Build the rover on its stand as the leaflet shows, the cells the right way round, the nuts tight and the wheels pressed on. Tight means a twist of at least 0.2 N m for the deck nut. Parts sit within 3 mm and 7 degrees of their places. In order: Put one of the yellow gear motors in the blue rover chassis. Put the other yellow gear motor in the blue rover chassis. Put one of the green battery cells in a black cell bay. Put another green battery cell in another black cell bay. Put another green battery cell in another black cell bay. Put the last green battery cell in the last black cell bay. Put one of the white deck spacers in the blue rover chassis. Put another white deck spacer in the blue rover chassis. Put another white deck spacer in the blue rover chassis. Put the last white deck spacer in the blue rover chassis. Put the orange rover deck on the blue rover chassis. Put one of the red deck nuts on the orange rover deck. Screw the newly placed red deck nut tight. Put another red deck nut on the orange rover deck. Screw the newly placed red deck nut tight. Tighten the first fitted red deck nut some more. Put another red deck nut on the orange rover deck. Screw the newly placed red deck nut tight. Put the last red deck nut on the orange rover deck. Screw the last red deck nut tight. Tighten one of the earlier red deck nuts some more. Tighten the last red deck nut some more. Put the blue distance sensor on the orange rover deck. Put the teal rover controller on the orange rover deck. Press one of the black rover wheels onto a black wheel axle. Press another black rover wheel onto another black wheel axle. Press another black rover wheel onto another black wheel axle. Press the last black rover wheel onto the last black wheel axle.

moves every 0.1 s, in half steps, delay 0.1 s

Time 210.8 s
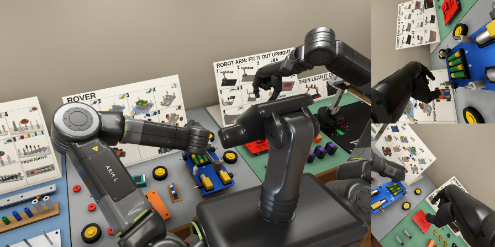C540 R560614416501600499435501576017t515524624i515569626m506544574r490540566l479540559e645602394 L500660415450578539441503419016t515475624i515431625m507457574r490460566l479461560e438593354

hold
hold
L490492492499502497500
L481486482494504493500
L465476467488508487500
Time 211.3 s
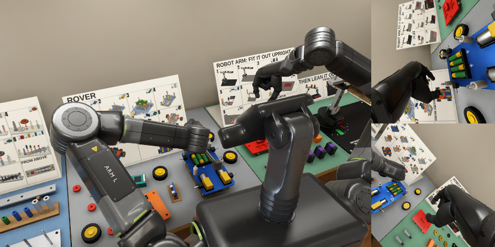C540 R560614417501600499435502576017t515524624i515569626m506544574r490540566l479540559e645602394 L499659415451578539441503419016t515475624i515431625m507457574r490460566l479461560e438593353

L455470457483512483500e433502412
L445466447480516479500
L445468438478516479500
L444478433478516479500
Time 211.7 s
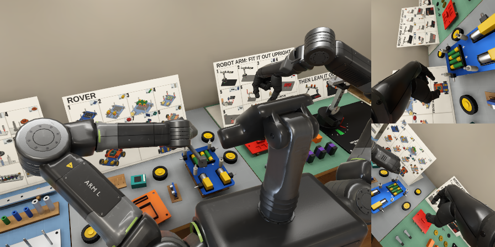C540 R560614416501600499435502576017t515524624i515569626m506544574r490540566l479540559e645603394 L492654407462586534436501424016t515475624i515431625m507457574r490460566l479461560e425594338

L447490432477516481500
L452508426477518481500
L457520417477518481500
L461526412477518482500
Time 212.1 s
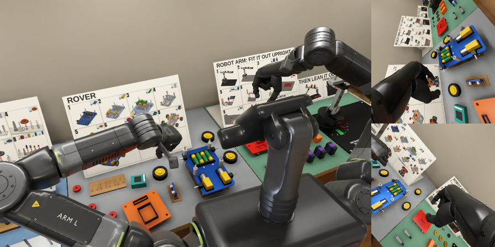C540 R560614416501600499435501576017t515524624i515569626m506544574r490540566l479540559e645603394 L482653394477594524427500431016t515475624i515431625m507457574r490460566l479461560e413603317

L462526410477516482500
L465528412476516484500
L469532415476516484500
L471534426480516486500
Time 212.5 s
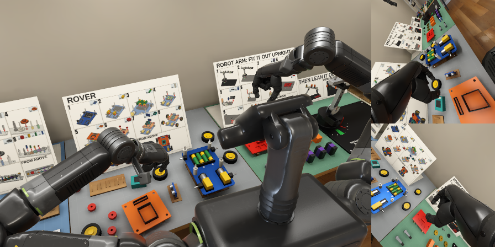C540 R560614416501600499435502576017t515524624i515569626m506544574r490540566l479540559e645603394 L475658376492599512420501440016t515475624i515431625m507457574r490460566l479461560e408618299

L470534439483512489500
L477532455488508493500
L486530469
L492524482
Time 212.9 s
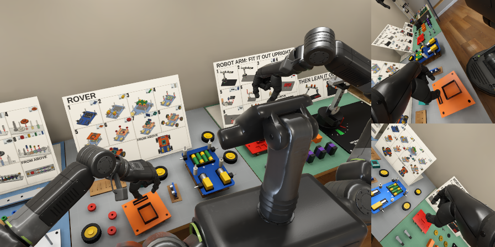C540 R559614416501600499435502576017t515524624i515569626m506544574r490540566l479540559e645603394 L470665364501600502415501447016t515475624i515431625m507457574r490460566l479461560e408628287

L494518489
hold
hold
hold
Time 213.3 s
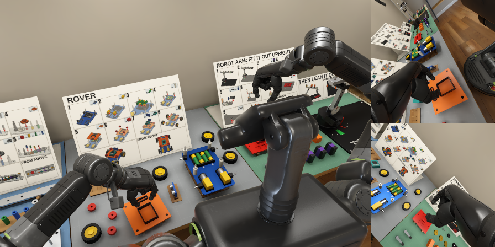C540 R560614416501600499435502576017t515524624i515569626m506544574r490540566l479540559e645603394 L468668361501600501415501447016t515475624i515431625m507457574r490460566l479461560e409630283

hold
hold
L502498501
L503498503
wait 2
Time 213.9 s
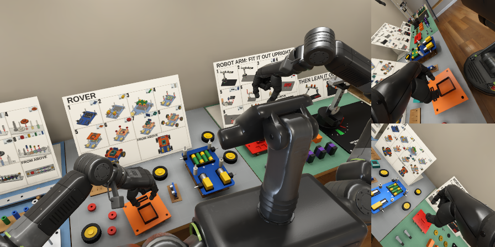C540 R560614416501600499435502576017t515524624i515569626m506544574r490540566l479540559e645603394 L469669362501600501415501447016t515475624i515431625m507457574r490460566l479461560e409630284

L501500498
hold
hold
Lt500504501i500495501m499500504
Lt500515502i500483502m499495523
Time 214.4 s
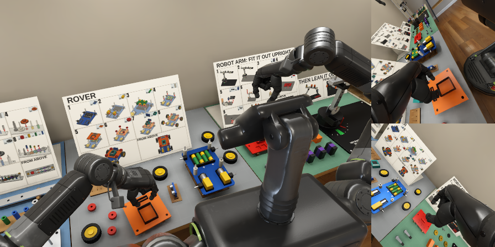C540 R560614416501600499435502576017t515524624i515569626m506544574r490540566l479540559e645603394 L468669362501600501415501447016t515475624i515431625m507457574r490460566l479461560e409630284

Lt500528501i503473501m498472544
Lt500532498i507471498m498449545
Lt500523497i508480497m499449528
Lt500512497m503466508
